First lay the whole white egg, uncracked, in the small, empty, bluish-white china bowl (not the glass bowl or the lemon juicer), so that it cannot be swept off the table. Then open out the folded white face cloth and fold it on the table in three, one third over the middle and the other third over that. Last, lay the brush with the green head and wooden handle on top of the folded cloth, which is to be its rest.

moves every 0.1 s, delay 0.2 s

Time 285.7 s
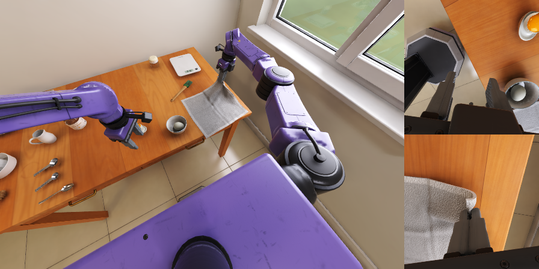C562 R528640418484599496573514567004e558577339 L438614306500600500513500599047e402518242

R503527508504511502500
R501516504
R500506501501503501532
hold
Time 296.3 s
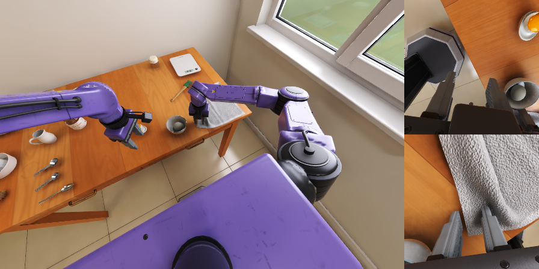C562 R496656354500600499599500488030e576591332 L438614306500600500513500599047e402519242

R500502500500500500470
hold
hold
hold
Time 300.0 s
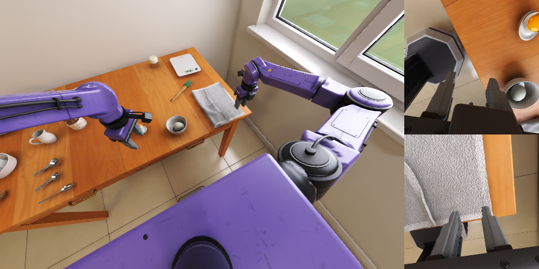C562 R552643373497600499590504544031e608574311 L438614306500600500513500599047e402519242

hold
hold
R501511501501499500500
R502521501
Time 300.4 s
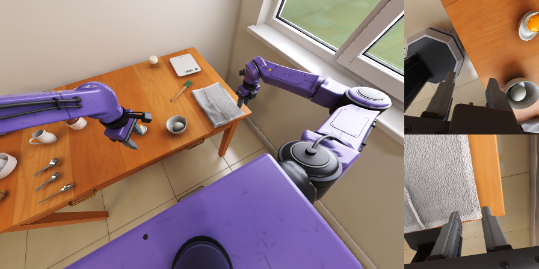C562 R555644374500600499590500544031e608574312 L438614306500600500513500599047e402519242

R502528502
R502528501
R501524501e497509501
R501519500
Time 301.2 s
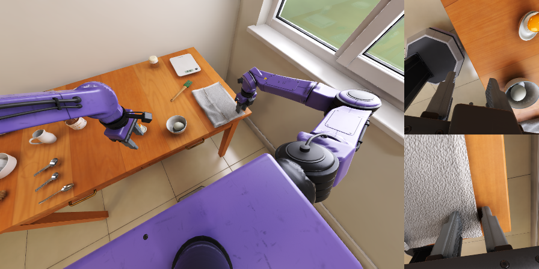C562 R555656375500600500589500545031e607577313 L438614306500600500513500599047e402519242

hold
R500502500500500500469
hold
hold
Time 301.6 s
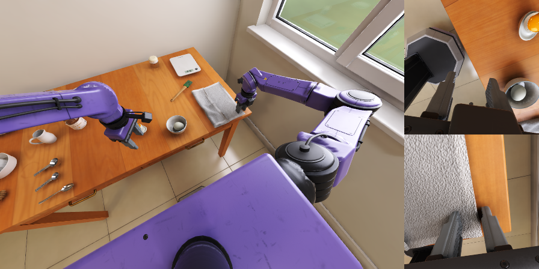C562 R555656375500600501589500545029e607577313 L438614306500600500513500599047e402519242

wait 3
R499493499500500498500
R496483497501500496500
R490470494502500495500
R483462491502500494500
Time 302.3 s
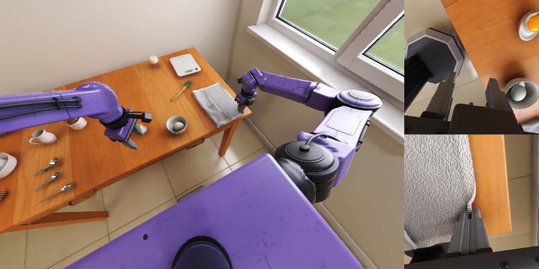C562 R555655375500600501589500545003e607577313 L438614306500600500513500599047e402519242

R476460487503500493500
R469463484503500492500
R464471481504500492500
R460479480503500492500
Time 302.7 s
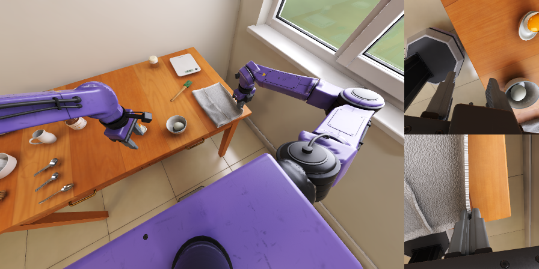C562 R551645372506600503589493545003e607576313 L438614306500600500513500599047e402519242

R458489478504500492500
R456498477504500492500
R457508477504500493500e469517523
R459517479504500493500
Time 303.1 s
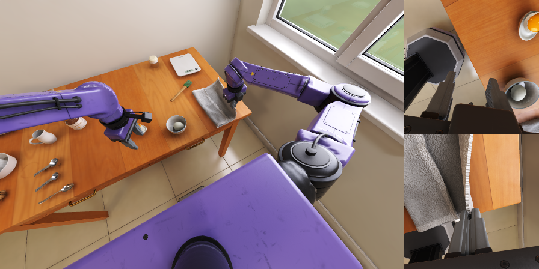C562 R538637366516598507588483544003e601577319 L438614306500600500513500599047e402519242

R466526482504500493500
R473531485504500493500
R482531490503500493500
R489526494503500495500
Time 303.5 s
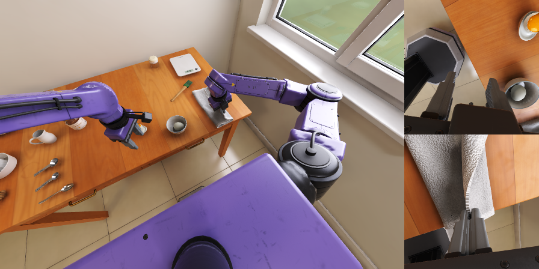C562 R524641359524596512586473543003e591583326 L438614306500600500513500599047e402519242

R495517497502500497500
R498508499501500499533
hold
hold
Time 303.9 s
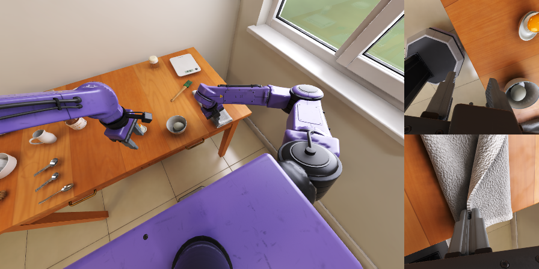C562 R520650356531594515584466542003e584587329 L438614306500600500513500599047e402519242

hold
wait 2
R497489498500503501500
R494479498500507503500
R493470511499513507500
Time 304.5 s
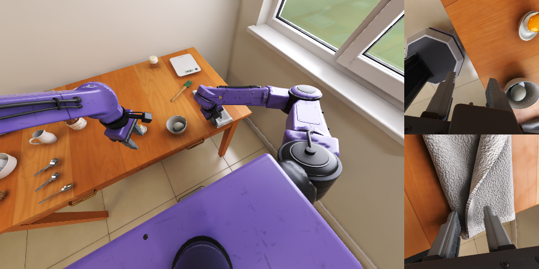C562 R519651356531594515584466542036e583587330 L438614306500600500513500599047e402519242

R497471527499519510497
R504480546498521511500
R511491558499521511500
R515499565499519510500
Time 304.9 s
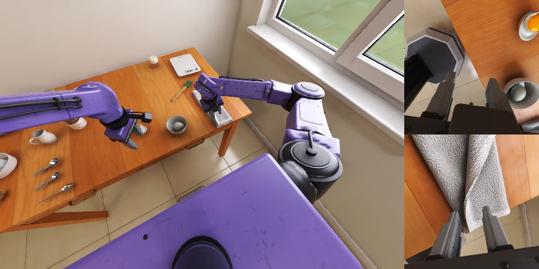C562 R518642361525596510592473528033e584585330 L438614306500600500513500599047e402519242

R516503567499519510500e491507503
R516504568499519510500e485508505
R516504568500519510497e479509507
R516503567500518510500
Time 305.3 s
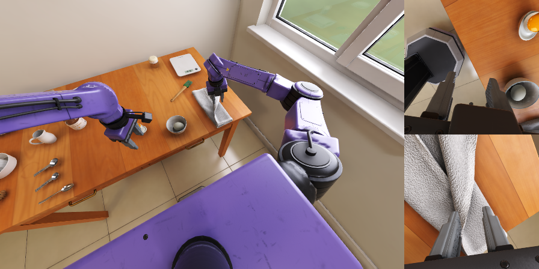C562 R522641382515599503599485507033e582585331 L438614306500600500513500599047e402518242

R515503563500517509500
R512503552500515508500
R509502539501511506500
R505501523501506503500
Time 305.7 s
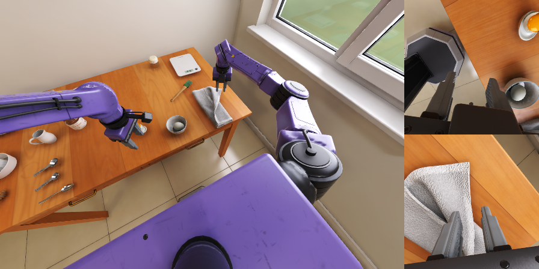C562 R527642403504600499599496486030e574587334 L438614306500600500513500599047e402518242

R503501511501503501500
R501500504
hold
hold
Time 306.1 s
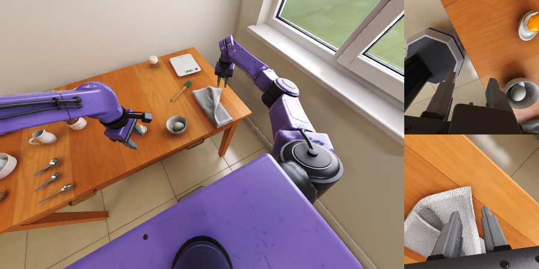C562 R529642411500600499598500478030e566586336 L438614306500600500513500599047e402519242

hold
R498508500
R497516499501501500500
R495524499501502500500
R494527499
R495525499500502500500
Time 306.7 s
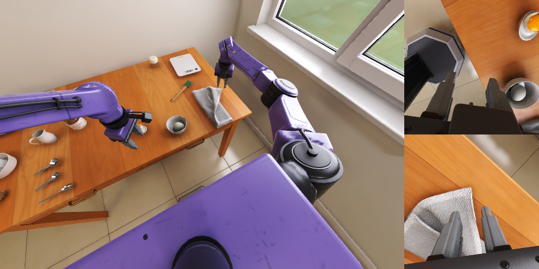C562 R529645412500600500598500478030e566587336 L438614306500600500513500599047e402519242

R496520499
R499516499
R499513500
R500509500
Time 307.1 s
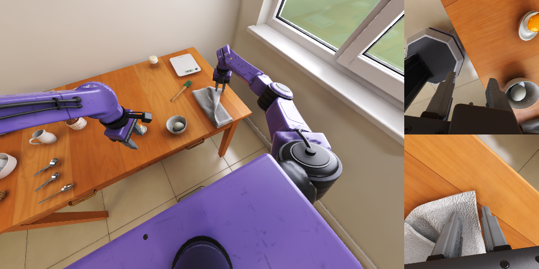C562 R527653411500600500597500475030e563591335 L438614306500600500513500599047e402519242

hold
hold
hold
R500502500500500500470
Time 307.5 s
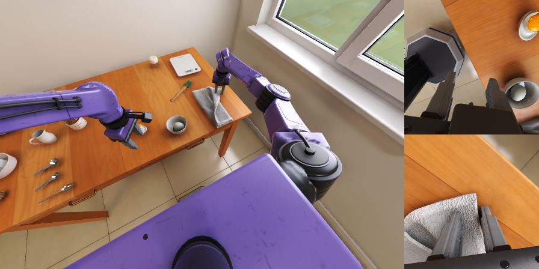C562 R527656411500600500597500475030e562592336 L438614306500600500513500599047e402519242

hold
hold
hold
hold
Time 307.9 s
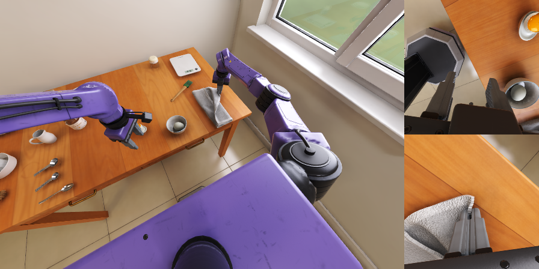C562 R527656411500600501597500475003e563592336 L438614306500600500513500599047e402519242

hold
R498492499500496497500
R494482499500492495500
R486469498500487493500
R478461497499484492500
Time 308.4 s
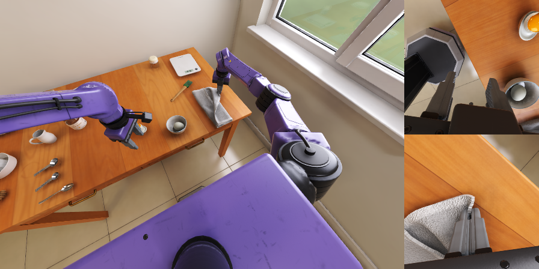C562 R527655411501600501597499477003e563592336 L438614306500600500513500599047e402519242

R469461495499482491500
R462466494499481490500
R455476493499480490500
R452486493499480490500
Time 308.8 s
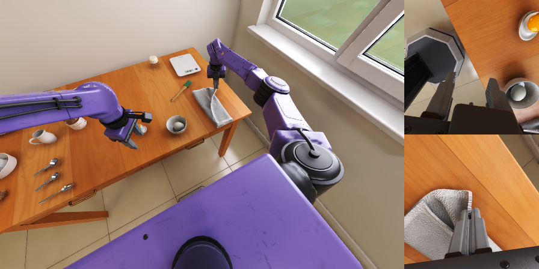C562 R519643410510599501599490495003e559586338 L438614306500600500513500599047e402519242

R450497492499480490500
R451508492499480490500
R456520493502480491500
R464528495505481492500
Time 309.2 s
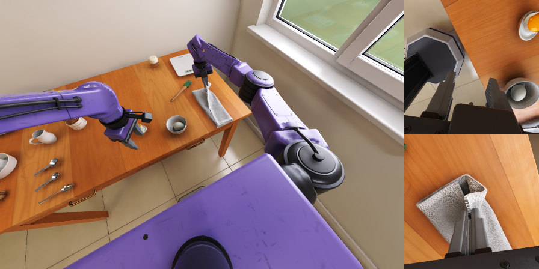C562 R501639407522597503595477521003e539580338 L438614306500600500513500599047e402519242

R476530496505484494500
R486527498504487495500
R493518499503492497500
R496509500502496498533
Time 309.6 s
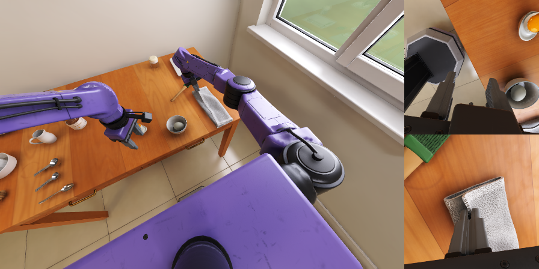C562 R492647406529595512588469536003e530583335 L438614306500600500513500599047e402519242

R499503500
R500500500500499500500
hold
hold
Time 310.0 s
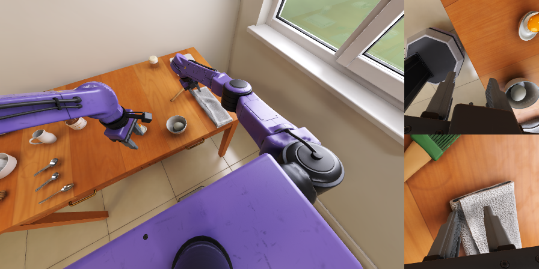C562 R491651406530594515585466540036e528585334 L438614306500600500513500599047e402519242

hold
R497491498499504502500
R494482495498508503496
R489469489496514506500
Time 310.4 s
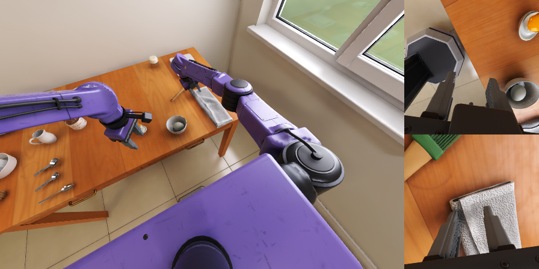C562 R491651406530594515585466540036e528585334 L438614306500600500513500599047e402519242

R485463480494519508497
R482467466493522510500e521493507
R480477452492524510497
R480487443492524510500
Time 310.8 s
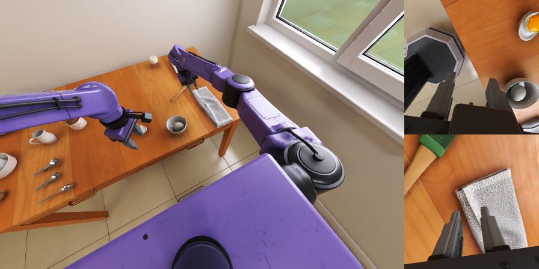C562 R487641402525597507593474527028e529581335 L438614306500600500513500599047e402519242

R480493439492524510496
R480496437492523510500
R479497437492523510500
R480497440493522510500
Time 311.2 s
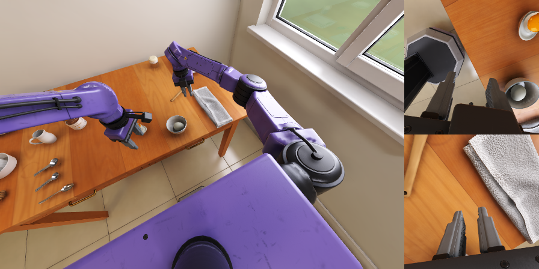C562 R480636384513599494599487503021e539583337 L438614306500600500513500599047e402519242

R482498444493521509497
R485498455494517507500
R489499466495513505500
R493499480
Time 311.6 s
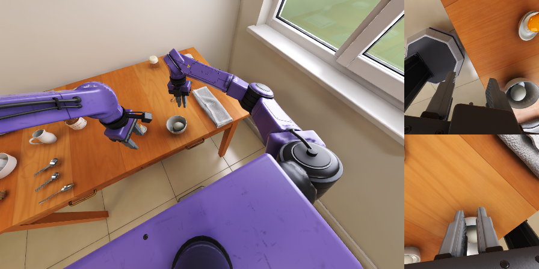C562 R473635364499599485598498479018e548591337 L438614306500600500513500599047e402519242

hold
hold
hold
hold
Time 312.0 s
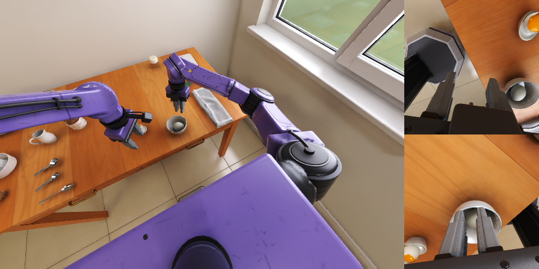C562 R471635358494598482595500470018e550596335 L438614306500600500513500599047e402519242

R495502498500507497500
R489503497501514494503e483503498
R482505496502524489500
R477506495503530486500
R475507494503533485500
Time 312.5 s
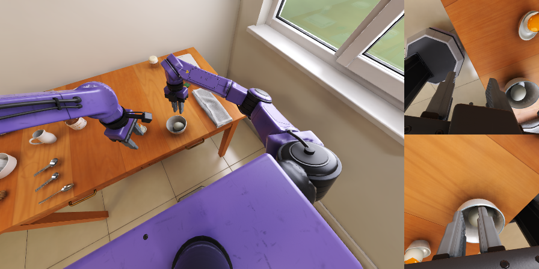C562 R468636357498598483591495458021e546596335 L438614306500600500513500599047e402519242

R476507493503533485503
R482509494502526488500
R488512495502518491500
R495517496501510495500
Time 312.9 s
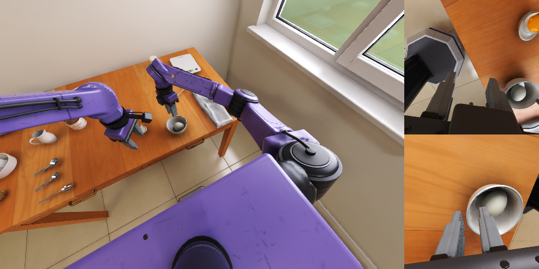C562 R461638355508598484570483431024e536595334 L438615306500600500513500599047e402519242

R499520496
R502521497
R502519497500500501476
R501514497
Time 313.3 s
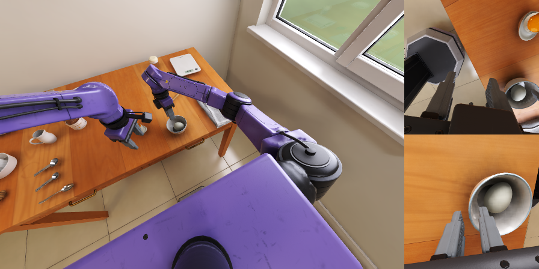C562 R459644354512598484560480423024e530596332 L438615306500600500513500599047e402519242

hold
hold
hold
hold
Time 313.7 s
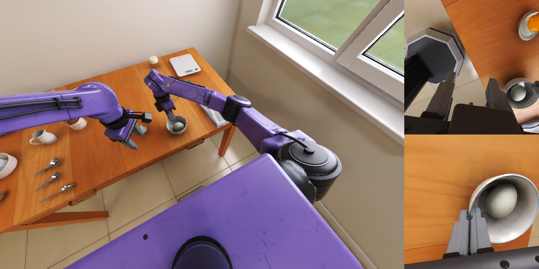C562 R459647354511598484560481423006e531599331 L438615306500600500513500599047e402519242

R506504502
R512505506
R518505510
R522505513
R524505514
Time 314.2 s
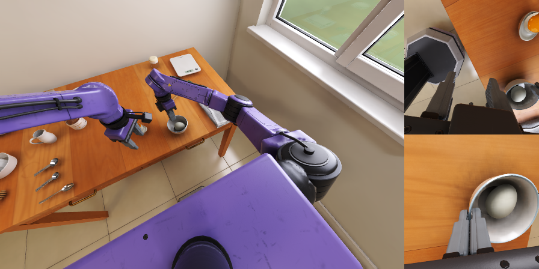C562 R461647354511598484560480423006e532599331 L438615306500600500513500599047e403519243

R524505514
R524506514
R523506514
R524506515
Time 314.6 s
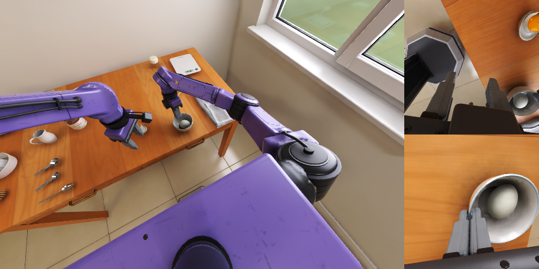C562 R468647358511598483560480422006e538599333 L438615306500600500513500599047e402519242

R524506515
R524507515
R523507515
R521507513e515505499
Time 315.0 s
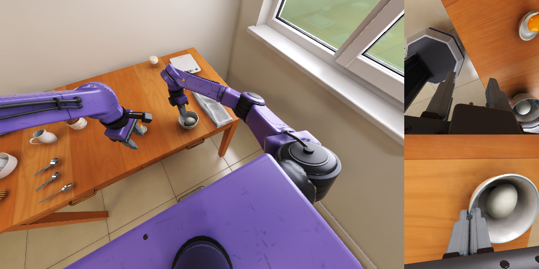C562 R475647362511598483560480422006e543599334 L438615306500600500513500599047e402519243

R518507511
R513507508
R508507505502499500516
hold
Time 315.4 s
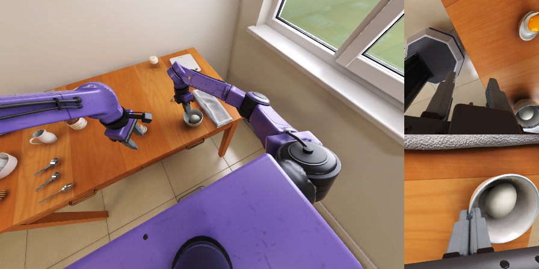C562 R481647366511598483560480423006e548599334 L438614306500600500513500599047e402519243

R503506502501499500500
R500500501
hold
hold
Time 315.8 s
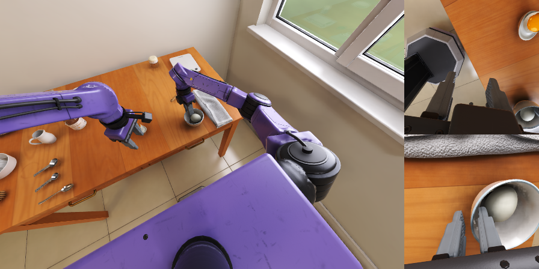C562 R482649366511598484561481423022e549600333 L438614306500600499513501599047e402518242

hold
hold
hold
hold
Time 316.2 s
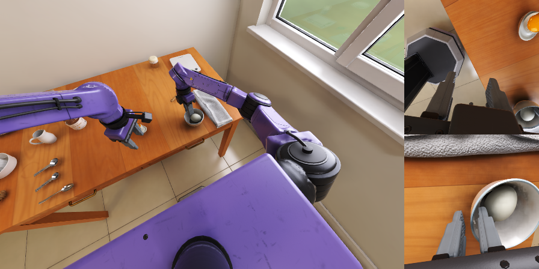C562 R482649366511598484561481423022e549600333 L438614306500600500513500599047e402519242

R499488501
R497477505
R493463513502499500500
R489459521504495500507
R483469535510487500500
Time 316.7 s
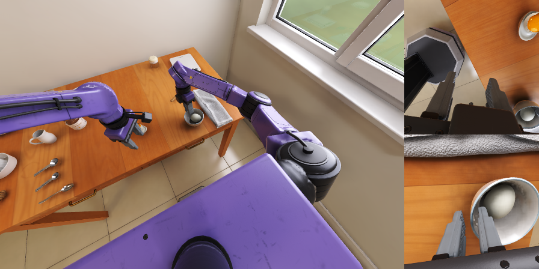C562 R482645367511598485561481423022e548596335 L438614306500600500513500599047e402519242

R478484547516478500512
R474499557521472500500
R472506562524470501506
R471509564524469501500
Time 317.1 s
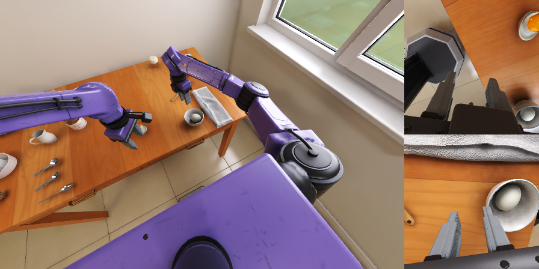C562 R477635377512599495569488429034e542589337 L438614306500600500513500599047e402519242

R471509562523470501500
R475508552520475501500
R480506539516481501500
R488504524510488501500
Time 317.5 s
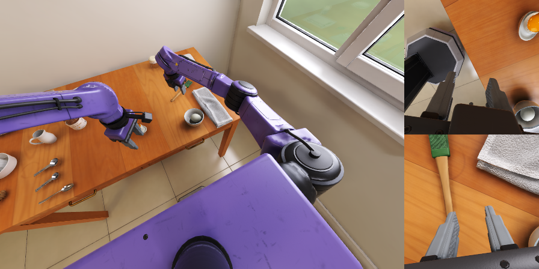C562 R468637397509597524590503456040e531588335 L438614306500600500513500599047e402519242

R494502512506494501503
hold
hold
hold
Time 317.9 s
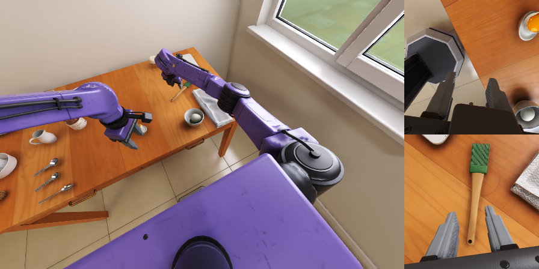C562 R463639407503593537596508473042e526588333 L438615306500600500513500599047e402519242

R500501500500500500500
hold
hold
hold
R501507501
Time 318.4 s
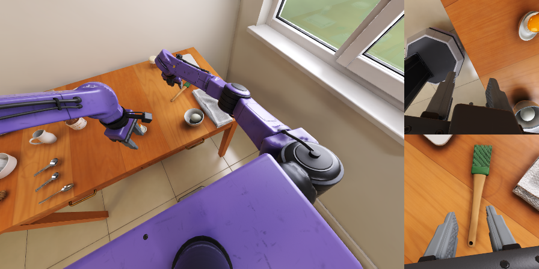C562 R463639408502592539596509473043e526588333 L438615306500600500513500599047e402519242

R503515503500501500497
R505525505
R505529506
R504528507
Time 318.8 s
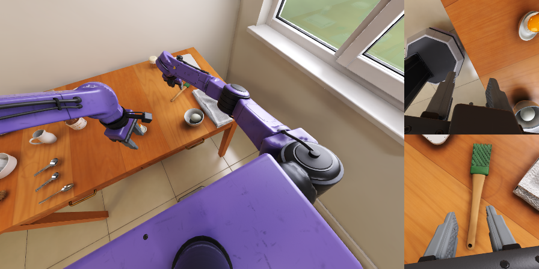C562 R463642408503592538596509473040e526589333 L438614306500600500513500599047e402519242

R503524506
R501520506
R501517505
R500512503
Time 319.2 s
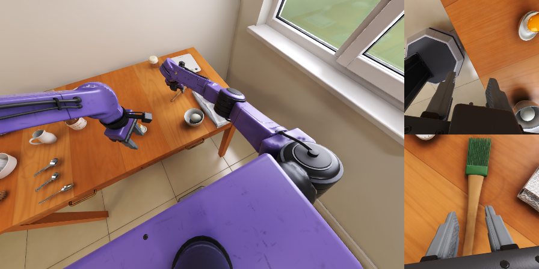C562 R465651410503592538596509472040e523591331 L438615306500600500513500599047e402519242

R500506502
hold
hold
hold
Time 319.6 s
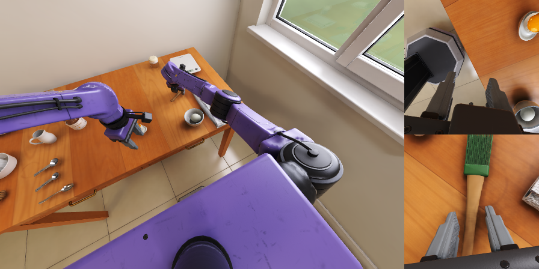C562 R465655411503592538596509472040e519591329 L438615306500600500513500599047e402519242

R500499500500500500460
hold
hold
hold
R501502500
